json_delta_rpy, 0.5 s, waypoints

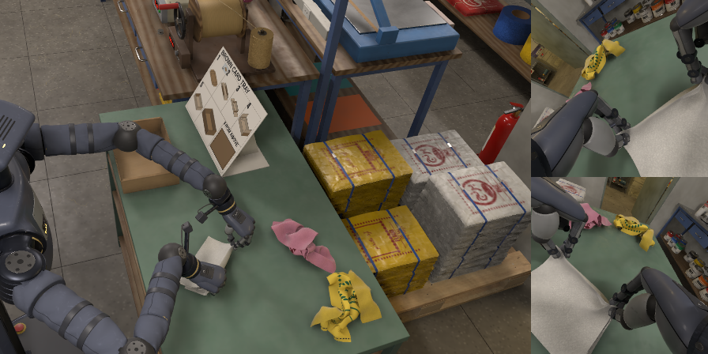R 542 -214 903, 10 21 -97, 89 -45 0, 0, tips 17 34 125, 24 49 125, 7 46 125, -10 43 56, -22 42 51. L 657 -108 903, 0 0 -100, -66 75 1, 0, tips 15 -30 124, 24 -43 123, 5 -46 125, -10 -43 56, -22 -42 51. Base. Camera 226 -1037 2270, 33 62 -72, 93 -36 11

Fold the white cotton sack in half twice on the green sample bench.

{"right": {"position": {"x": 0.9, "y": -0.6, "z": 25.6}, "rotation": {"roll": 0.0, "pitch": 0.0, "yaw": 0.3}, "thumb": {"thumb_x": -0.8, "thumb_y": 13.4, "thumb_z": -4.1}, "index": {"index_x": -2.1, "index_y": -6.1, "index_z": -2.6}, "middle": {"middle_x": -1.5, "middle_y": -4.9, "middle_z": -2.7}, "ring": {"ring_x": -0.3, "ring_y": -0.4, "ring_z": 0.4}, "little": {"little_x": 0.4, "little_y": 0.0, "little_z": 0.1}}, "left": {"position": {"x": -0.1, "y": 0.3, "z": 26.5}, "rotation": {"roll": 0.0, "pitch": 0.0, "yaw": 0.5}, "thumb": {"thumb_x": 2.5, "thumb_y": -22.4, "thumb_z": -7.9}, "index": {"index_x": -4.2, "index_y": 6.6, "index_z": -3.2}, "middle": {"middle_x": -0.8, "middle_y": 9.7, "middle_z": -6.2}, "ring": {"ring_x": -0.1, "ring_y": 0.4, "ring_z": -0.1}, "little": {"little_x": 0.4, "little_y": 0.0, "little_z": 0.0}}}
